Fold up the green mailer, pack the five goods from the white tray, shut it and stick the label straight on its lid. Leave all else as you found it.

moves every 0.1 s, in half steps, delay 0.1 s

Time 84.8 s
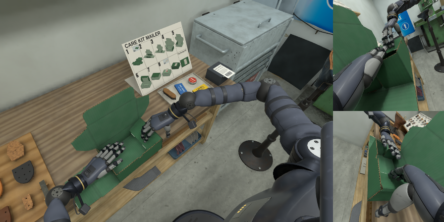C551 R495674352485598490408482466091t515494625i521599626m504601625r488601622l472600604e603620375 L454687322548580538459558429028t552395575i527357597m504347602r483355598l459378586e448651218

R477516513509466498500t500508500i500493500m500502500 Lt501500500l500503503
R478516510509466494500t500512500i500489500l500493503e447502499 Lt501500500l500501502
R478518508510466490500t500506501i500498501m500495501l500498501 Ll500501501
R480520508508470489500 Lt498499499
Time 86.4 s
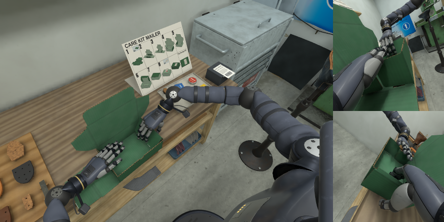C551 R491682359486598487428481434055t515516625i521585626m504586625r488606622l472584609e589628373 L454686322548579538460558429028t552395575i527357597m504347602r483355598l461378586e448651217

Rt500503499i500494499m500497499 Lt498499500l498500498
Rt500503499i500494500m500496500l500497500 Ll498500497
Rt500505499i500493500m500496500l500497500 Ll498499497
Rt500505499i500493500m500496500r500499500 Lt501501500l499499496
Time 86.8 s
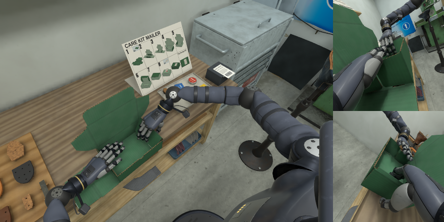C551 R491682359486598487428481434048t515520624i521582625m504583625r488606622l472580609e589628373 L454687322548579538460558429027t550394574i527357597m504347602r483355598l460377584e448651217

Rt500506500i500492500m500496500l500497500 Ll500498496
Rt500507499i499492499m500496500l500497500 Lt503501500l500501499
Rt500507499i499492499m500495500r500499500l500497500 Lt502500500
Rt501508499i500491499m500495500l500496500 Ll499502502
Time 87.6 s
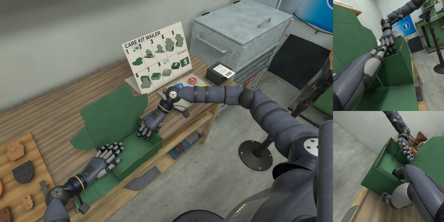C551 R491682359487598487427481434021t516534622i521569624m504571624r488603622l472571609e589628373 L454687322549579537461558428028t551395574i527357597m504347602r483355598l459376581e448651218

Rt500509498i500492499r500498500l500497500 Lt500500501
Rt501510497i499491499m500496500r500498500 Ll500502504
Rt501512496i499491498r500498500l500498500 Lt501501500
Rt501514495i500489497m500495499r500497500l501497500 Lt502501500
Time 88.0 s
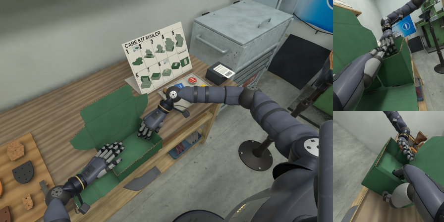C551 R491682359486598487427481434016t516536622i521567625m504568625r488601622l472568609e590628373 L454686322549579537461558428028t552395575i527357597m504347602r483355598l459376583e448651218

Rt501515495i500489497
Rt502516494i500489497m500495498r500497500 Lt499500500l500503504
Rt502517494i499489497r500497500l500498500
Rt502518493i499488497r500497500 Lt498499500l500503504
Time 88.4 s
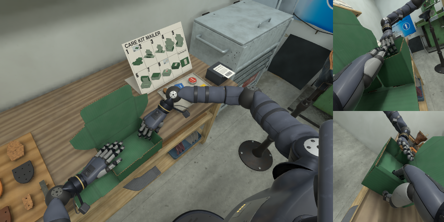C551 R491682359487598487427482434013t516537622i521565625m504566624r488597622l473566609e590628373 L454686322548579537461558429028t552395575i527357597m504347602r483355598l459376583e448651218

Rt502519492i499487496m500495498r500497500 Ll500504505
R498498500t502520492m500494499r500496500l500498499 Lt499499499
R500494502t502521491i500486496r500496500l500497499 Lt500500499
R500490502t503522490i500485495m500494498r500496500 Ll500504504
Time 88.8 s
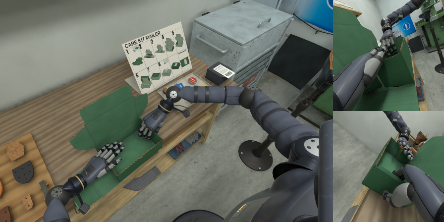C551 R491682359487598487428482434011t516538622i520564625m504565624r488593622l472566609e590628373 L453686322548579538461558429027t550394574i527357597m504347602r483355598l460377585e448651218

Rt503523489i500484494m500493497r500496500 Lt504501500
Rt503523489i499483494m500492497r500496500
Rt503524489r500495500 Lt500500501l500503504
Rt503524488i499483494r500495500 Lt502501501
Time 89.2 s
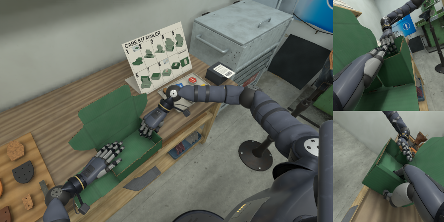C551 R491681359487598487428482433009t516540621i521563625m504564624r488588622l472566609e590627373 L453686322548579538461558429028t554395574i527357597m504347602r483355598l460378586e448651217

Rt503525488i500483494m501492497r500495500 Ll501503503
Rt503524488r500495500 Lt502501500l501503503
Rr500495499 Lt502500500
Rr500495499 Lt500500499l500501502
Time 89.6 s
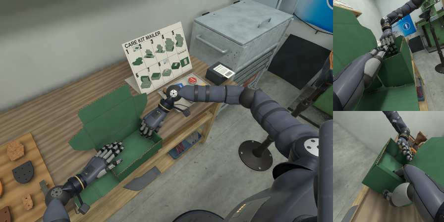C551 R491681360487598487428482433008t516541621i521563625m505564624r488581622l472566609e590627373 L453686322548579538461558429029t555396575i527357597m504347602r483355598l461378586e448651217

Rr500495500 Lt500500499
R496500499500500498500 Lt498499500
R496500499503500496500t503523489r500496500 Lt497499500l500503503
R495498497508500493500t501512495i499491497m500496498r500499500l500499500 Lt499500500l500502503
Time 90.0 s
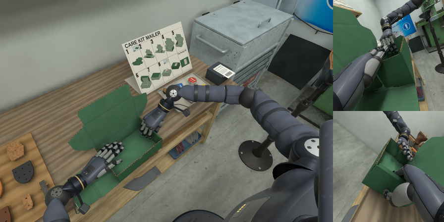C551 R491681360488599488428483433007t516541621i521563625m505563624r488575621l472565609e590627373 L453686322548579538461558429029t556396574i527357597m504347602r483355598l460376585e448651217

R491496496510500490500t499500500i500501500m500501500r500502500l500501500 Lt500501500l500503503
R491496494511502488500t500499500i500502500m500502500r500504500l500502500 Lt499500500
R493498496508502489500t500499499i500503500m500503500r500505500l500504500 Lt503501500
R496500499505500495500t500500499i500503500m500503500r500505500l500504500 L502516498
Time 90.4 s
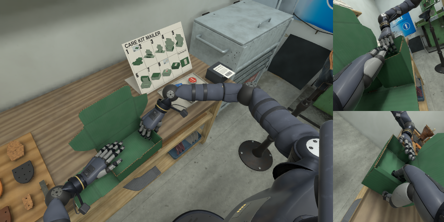C551 R491680359495600495426493433015t516536623i521565625m505566625r488577621l472567609e587624374 L454686322548579538461558429029t555396574i527357597m504347602r483355598l461378586e448651217

Rt500495500i500505500m500505500r500506500l500507500
Rt499491501i500505500m500506500r500503500l500505500 Ll499502502
Rt499489502m499505501r500499500
R498502502500500498500m499503501r500495500 Lt500500501l498502502
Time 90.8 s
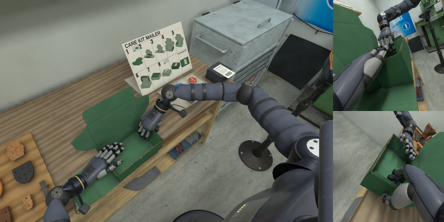C551 R490680359496600497426495433029t515528623i521572625m505573625r488583621l472573609e586623374 L454686322548579537461558428030t558397574i527357597m504347602r483355598l461378586e448651217

Rt500497501r500494500
Ri499499500m500499500r499494500 Lt497499501
Rm500497500r499494500 Lt496499500l499501502
R500502502r500495500 Lt498499500
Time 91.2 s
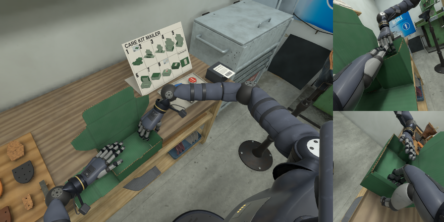C551 R490680359497600497426495432036t515523624i521573626m504574626r487576621l472574609e585623374 L454686322548579537461558429029t557397575i527357597m504347602r483355598l460378586e448651217

R502502500i500498500e504492503 Lt498499500l499501501
R504502501 Ll499504504
Rm501498499 Lt499500500l499502502
Ri500498499 Lt501500500
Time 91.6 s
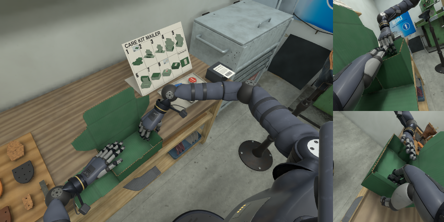C551 R491680358497600497426496432035t515523624i521573626m504573626r488572621l472574609e586622374 L454686322548579538460558429029t555396574i527357597m504347602r483355598l461378587e448651217

Rm500497499 Lt501500500
Ri500498499 Ll498500499
Rt500502500i501500500m500499500r500498500l500497500 Lt501500500
R498508502t500503499r500496500l500496500 Lt499500500
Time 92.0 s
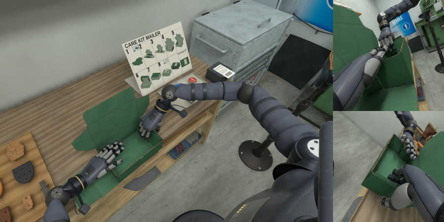C551 R491680358497600497426496432034t515523624i521572625m504572625r488572621l472574609e586622374 L454686322548579538460558429029t556396574i527357597m504347602r483355598l461378587e448651217

R498514502498500502500t501507499i500497500m500498500r500496500 Lt501501500l498500499
R498522502495500503500t501511497i499495499m500497499r500499500 Ll498500499
R500528502495500505500m500497499r500499500 Lt499500500l499500498
R500528502490500510500i500497499r500499500 Lt497499500l499500498
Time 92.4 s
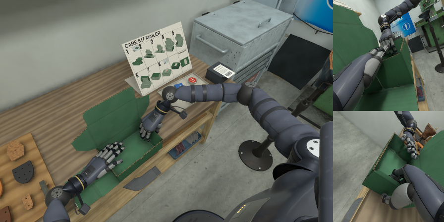C551 R491683358495600495426493433023t516532623i521569625m504570625r488569621l472570609e586624374 L454686322548579538460558429030t558397574i527357597m504347602r483355598l460378586e448651217

R499522504484500517500t500505499i500497500 Ll499500498
R501518504479500520500r500498500 Lt499500500l499501498
R501514504479500524500t500506499i500496500m500497500l500498500 Lt498500500
R500512502478500526500t500506499i500495499l500499500 Lt500500501
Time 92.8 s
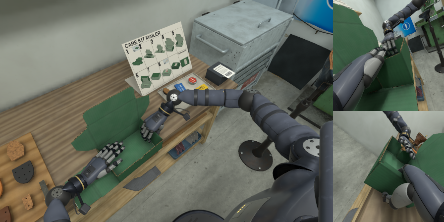C551 R491686358482597483429475434020t516534622i521568625m504569624r488568622l472570609e590631372 L454686322548579537461558428029t554396574i527357597m504347602r483355598l460377585e448651217

R501514504477500524500i500496499l500499500
R505520507474502525500i500497499 Lt500500501l499500499
R504524509472504527500i500496499m500498499r500498499l500499500e515546477 Lt502501501
R505526507475506523500t500512497 Lt503502501
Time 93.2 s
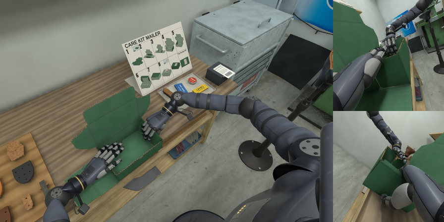C551 R491685358467589469436455438025t516528623i521568625m504568625r488568622l472573609e593639369 L454687321550579536462557428028t553395574i527357597m504347602r483355598l459378583e448651218

R505530507478506518500l501498500 Ll501499502
R505530507481506514500l501498500 Lt503502501l501500502
Rr500498500 Lt504502501l501500502
Lt503502501
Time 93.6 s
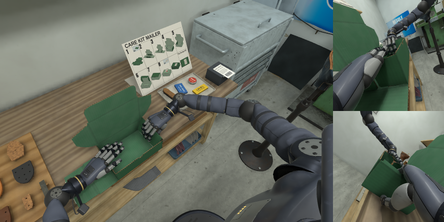C551 R491684358460584464440446441029t517525623i521570625m504569625r487568621l473575608e594642368 L454686321550579536462558428028t554396574i527357597m504347602r483355598l460377584e448651218

R503532505l500498501 Lt503502501l500501502
Rt500517497i500492499m500496499 Ll500501502
R503530505491504504500t501528492i499486497m500493498r500496499 Lt501501501
R501526504496504497500t502536487i499481495m500491497r500494498 Lt501501501l500502503
R502520502502502492500l500497500 Ll500502503
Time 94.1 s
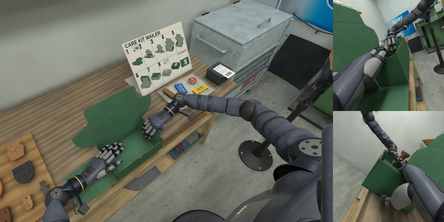C551 R491684358462586466438450440026t517526623i521568624m504567625r487567622l472578609e594641368 L454686321549579537461558428030t556397575i527357597m504347602r483355598l460375583e448651218

R498514502507502487500 Ll500502502
R496512499512502482500r500498500l501497500 Lt501500500
R493508496514502481500t503533486i500489497m500496499l501496500 Ll500503504
R491506494517502479500e479464512 Ll500503504
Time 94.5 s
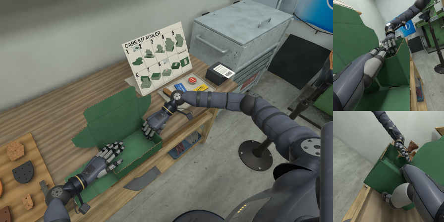C551 R492685359476595478431468435010t517535622i520560623m504561622r487562620l472575609e593635371 L454686322549579537461558429030t557397575i527357597m504347602r483355598l461376584e448651218

R489502492517502477500t502528487i500488496m500495499r500498500l500496500 Lt499499500l499502502
R491500492515500479500i499486495m501494498l500496500 Ll499502502
R491498492511500486500t502525488m501493498l500498500 Lt500500499l499503502
R491498496508500491500r500498500l500498500 Lt501500500l499502501
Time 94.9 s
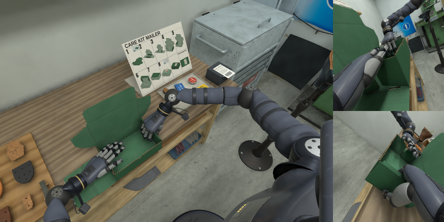C551 R492686359492599491427488433004t517539622i520558623m504558622r487560620l472570609e588628373 L454686322548579538461558429030t557397575i527357597m504347602r483355598l461377586e448651218

R493500496t502527487i500487495 Lt499499500
Rl500498500
Rr500498500 Ll498501500
Rl500498500 Lt501500500l498501500
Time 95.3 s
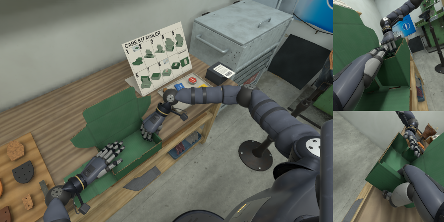C551 R491686359494600494427491432004t517539622i520557623m505557623r487558620l472568609e586626373 L454686322548579538461558429029t556396574i527357597m504347602r483355598l460378586e448651217

R495496497 Lt499500500l498501499
R494490499t502523489i500489496r500498500 Lt499500500l499500498
R494480499502500498500t501510496i500495498m500498499r500499500 Lt499500500l499499497
R496474501505500497500t500499500i500500499m500500499r500501500l500501500 Ll499499496
R498476502t500498500i500501500m500502500r500502500l500503500 Lt498499500l499499496
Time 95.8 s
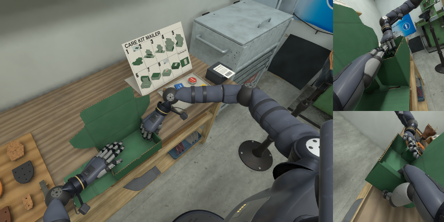C551 R491683358495600495427493432005t517538623i520558623m505558623r487558621l472567609e586625374 L454686322548579538461558429029t556396574i527357597m504347602r483355598l460376584e448651217

R497482504t500498500i500502500m500503500r500503500l500504500 Lt500500501l499498496
R499488504500500498500t500497500i500503500m500503500r500504500l500505500 Ll499499498
R502496502t499489501i500509501m500509501r500511500l500507500 L504514503t502502501l500501500
Rt499489501i501512501m500510501l500504500 Lt501501501l500502502
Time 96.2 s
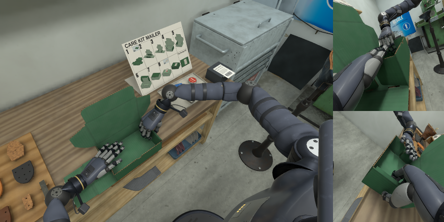C551 R491680359496600496427494432014t517534623i520564624m505563623r487562621l472572609e586623374 L454687322550579536462557428028t555396574i527357597m504347602r483355598l459375580e448651218

Rt499491501i501511501m500510501l501500500 Lt501501501l500501502
Ri501508501m499507502l500498500 L503512496l500501502
Ri500502501 Lt501501502l501502503
Ri500497501m500500501 Ll501502503
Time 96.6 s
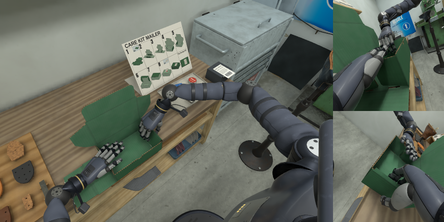C551 R491680359496600496427495432037t516524624i521577625m504575625r487572621l472573609e586622374 L454687322550579536462557428029t555396574i527357597m504347602r483355598l459376581e448651218

R500500498i500494500m500496500r501500501
Rt500499500 Lt500501501l501501503
Ri500495499m500497499
Rm500497499 Ll500502503
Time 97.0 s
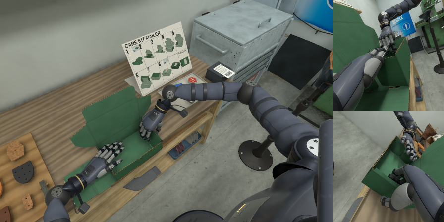C551 R491680358496600496427495432035t515523624i521573626m504573626r488572622l472573609e586622374 L454686322549579536461557428029t555396575i527357597m504347602r483355598l460376583e448651218

Ri500496499
Ri500496500 Ll500502503
Rm500498500 Lt501500500l500502502
L500516498
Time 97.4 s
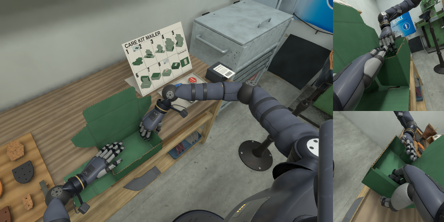C551 R491680358496600496427495432034t515523624i521571626m504571625r488572622l472573609e586622374 L454686322549579537461558428029t555396575i527357597m504347602r483355598l461376584e448651218

Ri500497499 Lt501500500l499502502
Ll499502502
L502514500t502501500
R500506502500502502500i500499500r499494499l500495500 L502512500t501501500l499502502
R498512500500506502500t500509499i500495499m500497499r499493499l500494500 L502508500l499502502
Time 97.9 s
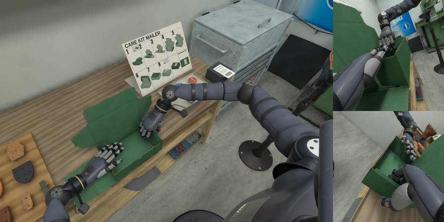C551 R491680358496600496427495432033t515523624i521570625m504570625r488572622l472573609e586622374 L454687322549579537461558428029t556396574i527357597m504347602r483355598l461378586e448651218

R498516498497508504500t501518496i500490498m500495498 L502506500t501501501
R499518496497508504500t502528491i499485496m500492498r501496499 Lt500501501
R501514496497506504500t503526489i499485496m501493498r501496499 Lt500501501
Rt503524490i499487496m501492498l500499500
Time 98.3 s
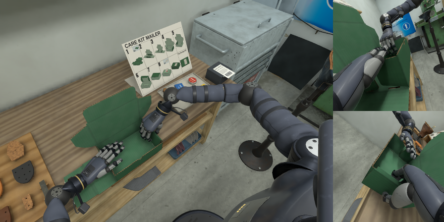C551 R491683358494600495423492436013t516536621i521562624m504565624r487565621l472567609e588624374 L454686322549579536461557428029t556396574i527357597m504347602r483355598l460379587e448651218

R497504495t503517493i500487496m500493499r500498500l500495500 Ll500500501
R495504495500500500500t502512496i500488497m500495499l500494500 Lt505501500
Rt503518492i500486495m500494498r500498500 Ll500499500
Rt503520491r500498500 Lt502501500l500499499
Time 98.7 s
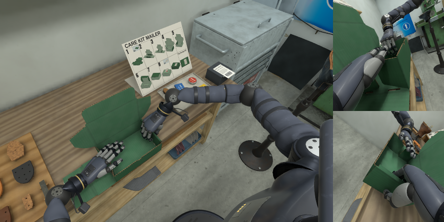C551 R491683358493600494423491437004t516541620i521559624m504560624r488562621l472563609e589625374 L454686322549579537461557428030t557397575i527357597m504347602r483355598l460378586e448651218

Rt504523489i499484494m500492498r500498500l501497500 Lt498499500
Rr500498499 Lt497499500
Rr500497499l501498500 L500510498t499499500
Rt504524489l500498500 Lt497499500
R498506498r500499500 Lt497499500
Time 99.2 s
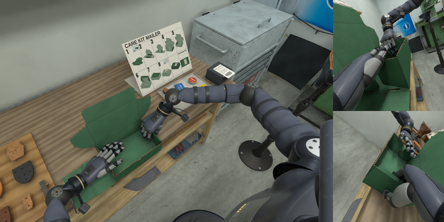C551 R491683358492600494423491437003t515540621i520558624m504559624r488560620l472560609e589625374 L454686322549579537461558428030t558397574i527357597m504347602r483355598l460376584e448651217

Lt497499500
Lt498499500l500502501
Lt498499500
Ll500502501
Ri500485494r500498499l501497499 Ll500501500
